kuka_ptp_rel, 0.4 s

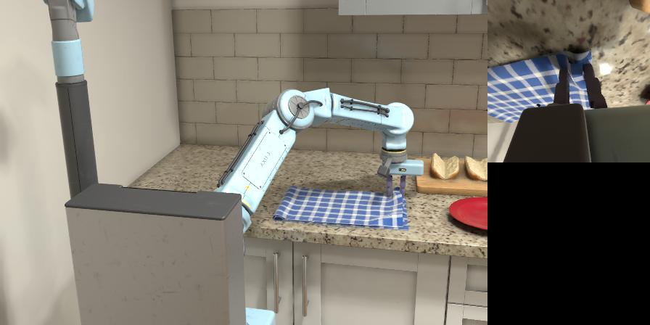R joints 12 53 -42 65 8 87 -77, 605 -333 936, -1 0 -100, 0 -100 0, 21. Torso joints 460. Base. Camera -974 -384 1541, 91 27 -32, 27 -96 -3

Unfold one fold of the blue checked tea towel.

PTP_REL {A1 0.09, A2 -0.06, A3 0.00, A4 -0.07, A5 -0.10, A6 0.14, A7 -0.13}
GRIP(40.0)
